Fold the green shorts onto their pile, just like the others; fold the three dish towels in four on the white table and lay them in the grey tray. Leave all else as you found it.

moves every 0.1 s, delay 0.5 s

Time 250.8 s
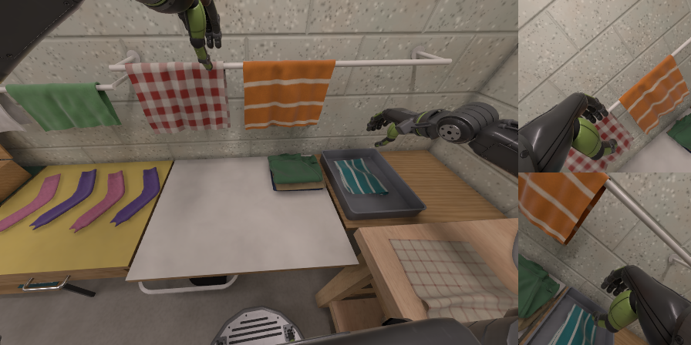C545 R595578372495592539488461591045t515517624i521577625m504577625r487577621l473579609e631553261 L478520355507590543487544411046t515483624i521423625m504423625r488422622l472420609e406522288 E492545

R477456491502499500500 L505495506
R477458492502499500500e492486518 L506496507501500499500
R477462495502499500500e491484519 L507497507502500499500
R478464498502499501500e490486520 L506498507
R477466503502499501500 L507498508502500500500
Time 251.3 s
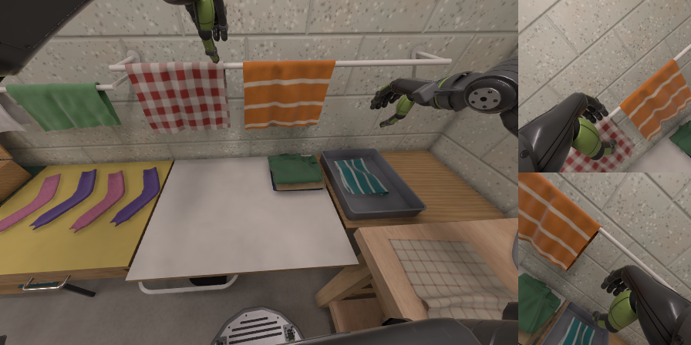C545 R585556365494590542486457589045t515517624i521577625m504577625r487577621l473579609e630551264 L481517359507589545486546412046t515483624i521423625m504423625r488422622l472420609e410521290 E492545

R476466507503499500500 L508499509
R475468510503499500500 L508500510502500500500
R476470512 L508499510
R478474514502500500500 L508499510501500499500
R480480515502500500500 L507499510501500499500
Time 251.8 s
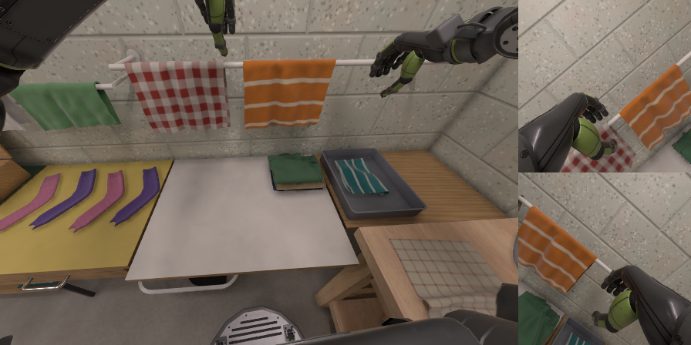C545 R573534362492589545484454587045t515517624i521577625m504577625r487577621l473579609e626544274 L485515364508588547487547413046t515483624i521423625m504423625r488422622l472420609e414520292 E492545

R484488516 L506500511
R488495516 L506500512501500500500
R490502518 L506503514
R491506520501500500500 L505506516
R492509522 L504510518e511504505
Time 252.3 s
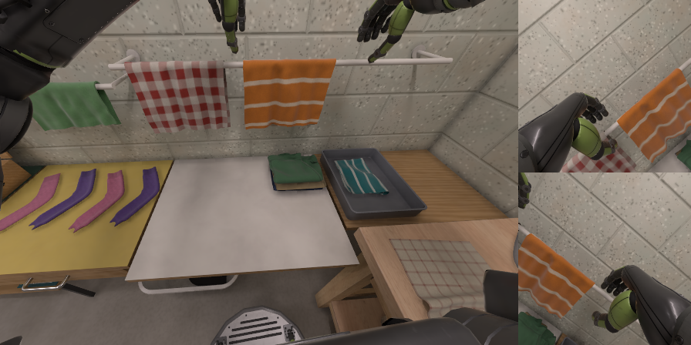C545 R561518369491587548483451586045t515517624i521577625m504577625r487577621l473579609e616535287 L490515370508587549487549414046t515483624i521423625m504423625r488422622l472420609e420520294 E492545

R492511522 L503511518
R494513520 L503512516
R495513518e494504507 L503513514
R496511514e496501504 L502512511
R496509510e496504505 L501510509
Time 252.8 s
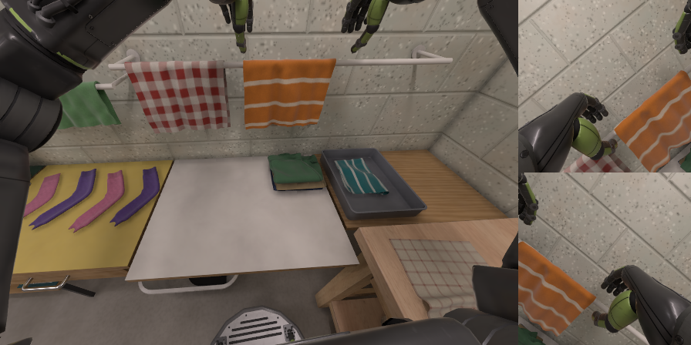C545 R555517379491587549483450585045t515517624i521577625m504577625r487577621l473579609e609532294 L494517378508587549487550414046t515483624i521423625m504423625r488422622l472420609e426522297 E492545

R497509508e497504504 L500510508
R497511507e498504503 L500510507
R497510506e498505503 L500510506
R498511505 L500510504
R498510504 L500511503
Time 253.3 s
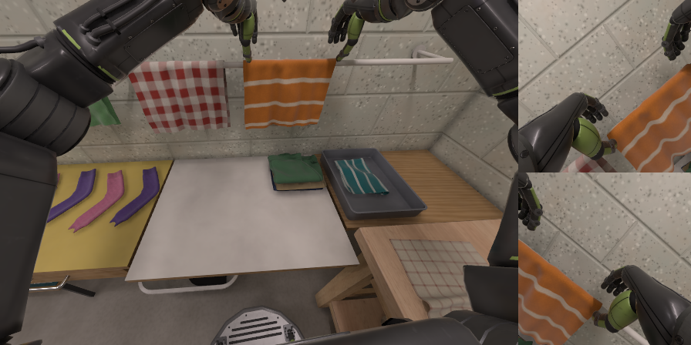C545 R552524389491587549483450585045t515517624i521577625m504577625r487577621l473579609e606534298 L496524386508587549487550414046t515483624i521423625m504423625r488422622l472420609e431525299 E492545

R498509502 L499510502
R498505499 L499506500
R499501498
hold
hold
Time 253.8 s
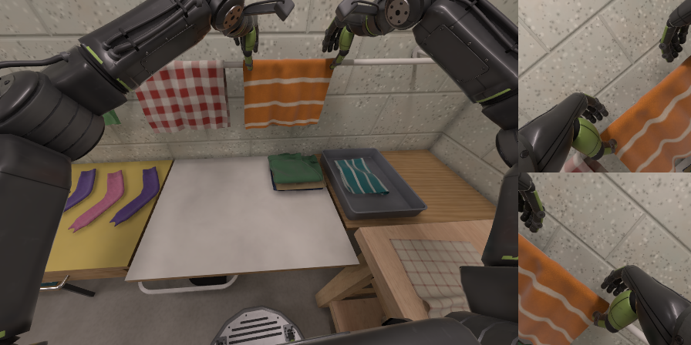C545 R551529394491587549483450585045t515517624i521577625m504577625r487577621l473579609e605536300 L496529391508586550487550415046t515483624i521423625m504423625r488422622l472420609e433528301 E492545

hold
hold
Rt500505500i500496500m500495500r500495500l500496500 Lt500495500i500504500m500505500r500505500l500505500
hold
Ri500496500m500495500r500495500l500496500 Lt500495500i500504500m500505500r500505500l500505500
Rt500499500i500501500m501500500l500497500 Lt500499500i499500500m500501500r500503500l500503500
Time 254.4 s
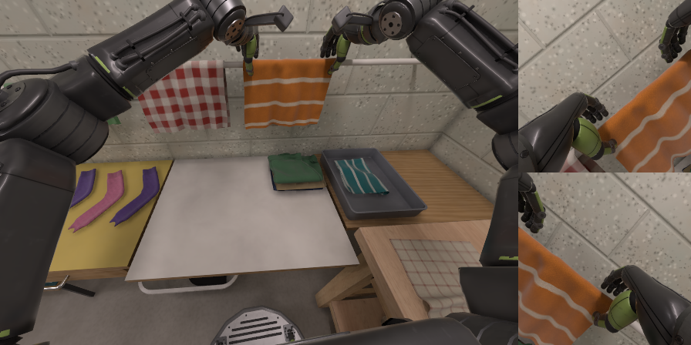C545 R551533395491586549483450585045t515517624i521577625m504577625r487577621l473579609e605537300 L497533392508586550487550415046t515483624i521423625m504423625r488422622l472420609e432530301 E492545

Rt500504500i500498500m500499500 Lt500496500i500502500m500501500
Rt500502500i500497500m500499500 Lt500498500i500502500m500501500
Ri500498500 Lt500497500m500502500
Ri500499500m500499500 Lt499500500m500501500
Rt500503500i500499500m500499500r500495500l500495500 Lt500496500i500501500m500501500r500505500l500505500
Ri500496500m500495500r500496500l500496500 Lt500496500i500504500m500505500
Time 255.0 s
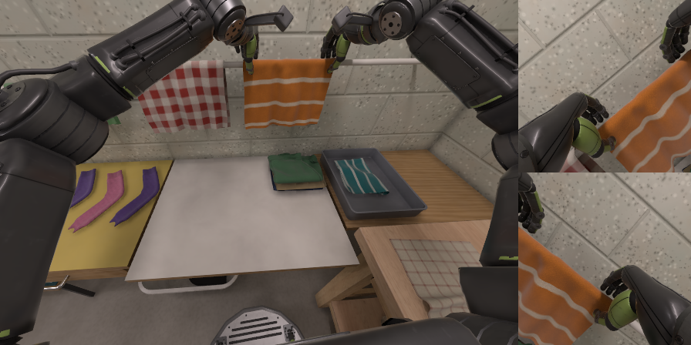C545 R551533395491587549483450585037t515521624i521574625m504572625r487571621l473574609e605537300 L497533392508586550487550415036t515479624i521427625m504428625r488428622l472426609e432530301 E492545

Rt499504500r500496500l500495500 Lt500496500r500505500l500505500
Rt499503500i500496500m500495500r500496500l500496500 Lt500496500i500504500m500505500r500503500l500503500
Rt500503500i500496500m500496500 Li500504500m500503500r500502500
Rt500499500i500501500m500499500 Lt500499500i500501500m500501500r500504500l500504500
Rt500504499i500498499m500499499r500496500l500496500 Lt500495498i500502499m500502499r500505500l500505500
Rt500502500i500498500m500499500r500500501l500499500 Lt500492498i500504499m500503499
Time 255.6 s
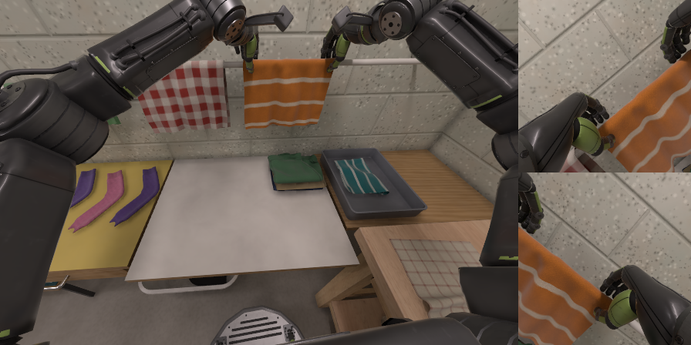C545 R551533395491587549483450585029t516525624i521570625m504569625r487568621l473570609e605537300 L497533392508586550487550415028t515474624i521430625m504431625r488433622l472431609e432530301 E492545

Rt500503500i500498500r500497500l500496500
Rt500502501i500498501m500496501r500495500l500495500
Rt500503500i500496500m500495500l500494500
Rt500504500i500495500m500494499r500494500l500494500 Lt500494499r500501500l500501500
Rt500505500i500493500m500493499r500493499l500494500
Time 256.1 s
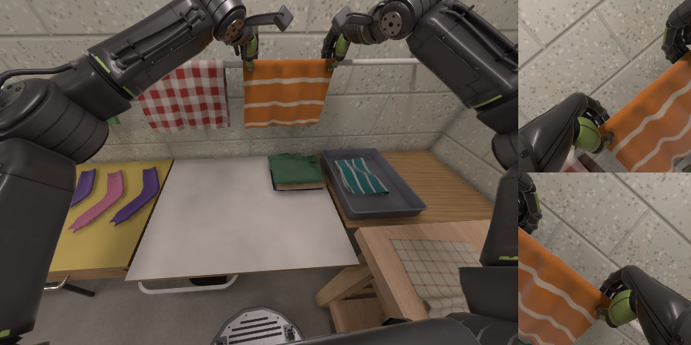C545 R551533395491587549483450585022t515528624i521566625m504564625r487563621l473565610e605537300 L497533392508586550487550415019t515469624i521435625m504436625r488438622l472436609e432530301 E492545

Rm500498499r501493499l500494500 Li500504499m500502499
Rt500506500i500491499m500498499r501497499l500494500 L499499499r500501500l500501500
R499501498t500505498i500494498m500496498r501496498l500500499
Rt500510497i499491497m500494498r501495498l500501499 Lm500502500
Rt501513496i499489497m500493498r501496498
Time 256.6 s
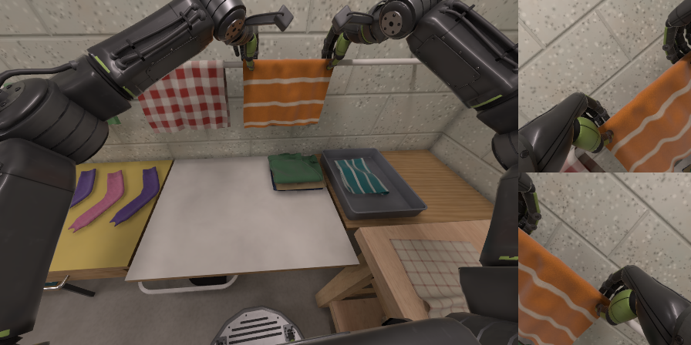C545 R551533396491586550483450585016t515532624i521564626m504562626r487559622l473558610e605537300 L497533392508586550487550415016t515467624i521436625m504438625r488440622l472438609e432530301 E492545

Lt500493498m500502500r500501500
Li500504499
Rr500497499
Lm500503499
hold
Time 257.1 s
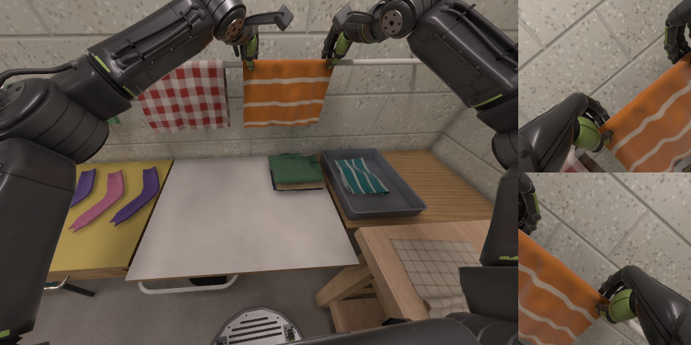C545 R551532396491586550483449585015t515532625i521562627m504561626r487558623l473553609e605537300 L497533392508586550487550415015t515467624i521436625m504438625r488441622l472440609e432530301 E492545

hold
hold
Lr500501499
hold
hold
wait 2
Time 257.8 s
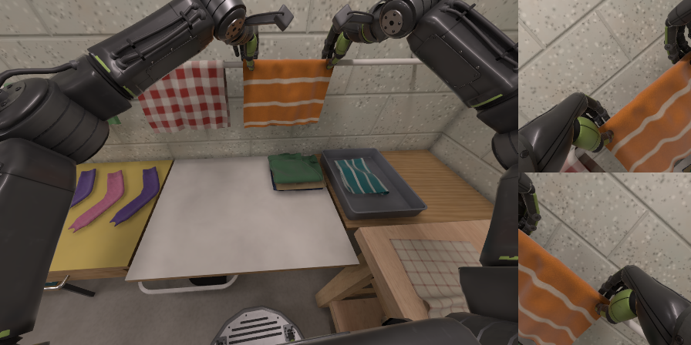C545 R551532396491586550483449585014t515532625i521562627m503561627r487558622l473553609e605537300 L497533392508586550487550415015t515467624i521436625m504438625r488441622l472440609e433530301 E492545

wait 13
R499500498 L499498498
R499499497 L499497498
R499498496 L499496497
R500497496 L499496496r500501500
R500497495 L498496496l500501500
R499497495 L498496496
R499497496t500509498i500492497 L499496497
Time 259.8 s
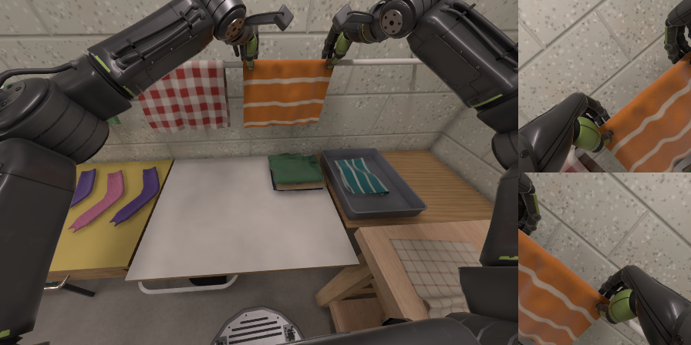C545 R551532396491586550483449585014t515532625i521562627m503561627r487558622l473553609e605537300 L497533392508586550487550415015t515467624i521436625m504438625r487441622l472440609e433530301 E492545

R499499498i500494498 L499496498t500497499i500502500r500501500
R500499498t500504499i500495498m501496499r500499500 L499496498
R500498498t500505498i500495498l500499500 L499496497
R499497497 L499496496t500499500i500502500m500501500l501501500
R499496496r500499500 L498496496
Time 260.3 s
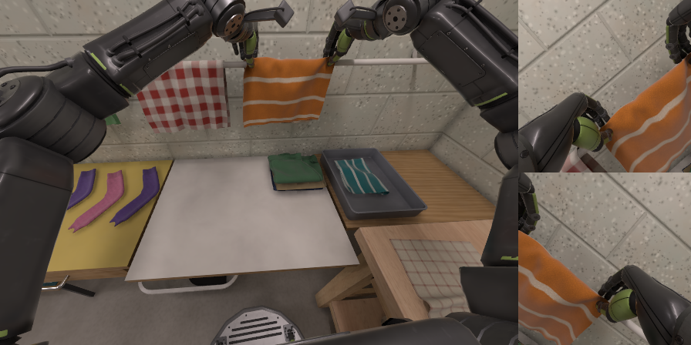C545 R551531395491586550483449585009t516536624i521560627m503560626r487556622l473553609e605537299 L496532391508586550487550415010t516464623i521438624m504440625r488442622l472440609e432529301 E492545

R499496496 L498496496t500499500r500501500
R499496497 L498496497t500498500m500501500l500501500
R499496497r500499500 L499496497i500501500
R499496497 L499496497r500501500
R499496497 L499496497i500502499m500501500l500501500
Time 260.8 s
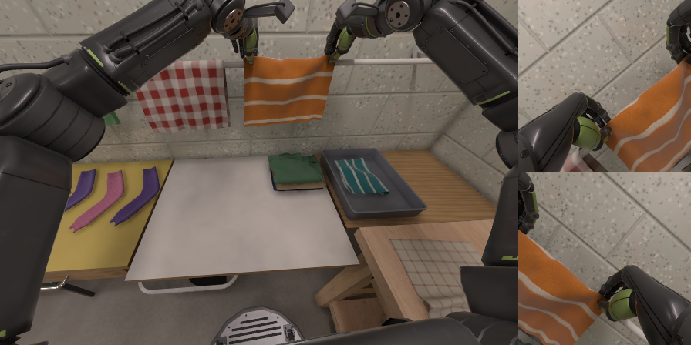C545 R551530394491587549483450585001t516540623i521556625m504557626r487554621l473553609e605536299 L496530390508586550487550415005t516460622i521440624m504441624r488443622l472441609e432528300 E492545

R499495497r500499500 L499496497t500498499r500502500
R499496497 Lm500501500l500501500
hold
Rr500499500 L498499498t500499500
hold
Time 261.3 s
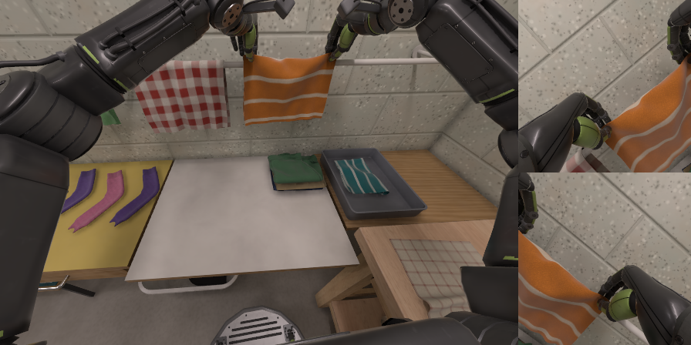C545 R551529393491587549483450585000t516541623i521556625m504556625r487553621l473552609e605536299 L496529390508586550487550415002t516459622i521442625m504442624r488444621l473442609e432528300 E492545

hold
Rr500499500
hold
Lm500501500
Rr500499500
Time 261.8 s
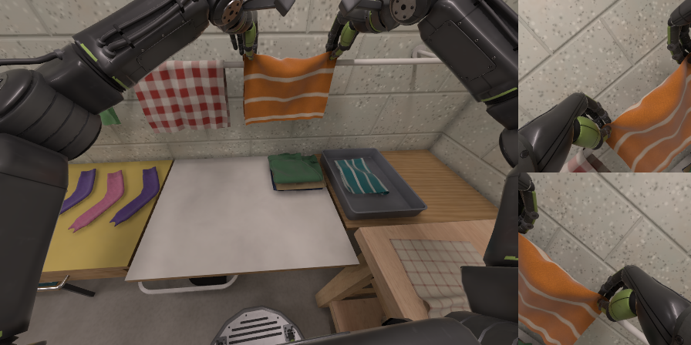C545 R551528392491587549483450585000t516541623i521556625m504556625r487552621l473552609e605535299 L496528389508586550487550415000t516458622i521443624m504443624r488446622l472444609e432527300 E492545

hold
hold
Rr500499500
hold
hold
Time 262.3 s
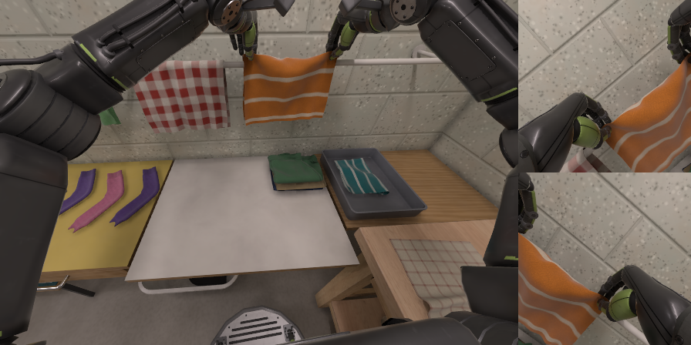C545 R551528393491587549483450585000t516541623i521556625m504556625r487551622l473552609e605535299 L496528389508586550487550415000t516458622i521443624m504443624r488446621l472444609e432527300 E492545

hold
hold
hold
hold
R499494492 L499494492
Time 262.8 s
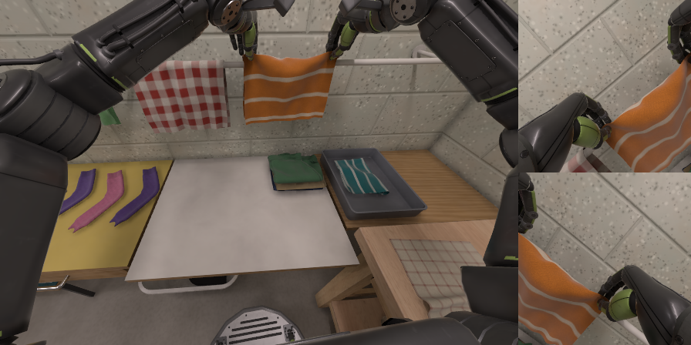C545 R552528393491587549483450585000t516541623i521556625m504556625r487549622l473552609e605535299 L496528389508586550487550415000t516458622i521443624m504444624r488446621l472444609e432527300 E492545

R499489485t500509497i499493498m500496498 L500489485t501494498i499504499m500502499
R499486481t501513496i499491497m500495498 L500486481t501491497i499506499m500503499
R499486480t501513495 L499487480t501490496l500501500e494490495
R500488480t501513495r500499499 L499488479i500506498r500501500
R500490479t501513495i499490497m500495498l500499500 L499490479t501490496i500507498m501503499l500502500
